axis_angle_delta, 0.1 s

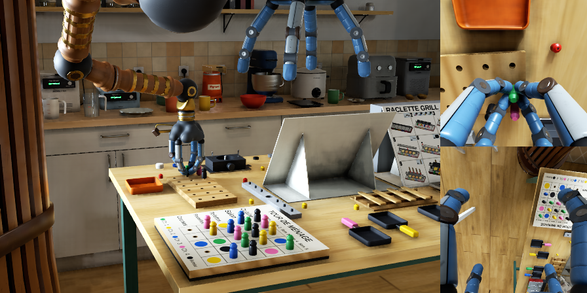R 580 92 477, 0 0 -100, 0 100 0, 195, tips 0 -110 179, 109 0 179, 0 109 179, -109 0 179. L 61 807 46, 0 0 -100, -99 11 0, 13, tips 0 16 178, 16 -1 177, 0 -17 177, -16 0 177. Camera 748 -871 551, -31 92 -23, 95 32 0

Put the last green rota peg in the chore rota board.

right position: 0.0 0.0 0.0; rotation: -0.02 0.11 0.99 0.1
left position: 0.0 0.0 0.1; gripper: 0.0; thumb: 0.0 -2.6 -1.7; index: -3.6 0.1 -2.7; middle: 0.0 3.7 -2.6; ring: 3.6 -0.1 -2.6
